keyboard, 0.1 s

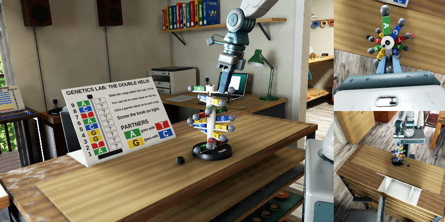R 185 154 969, -23 96 14, 51 0 86, 17. Camera 401, -1 22 98, 100 6 0

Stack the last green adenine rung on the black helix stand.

> f2 x17
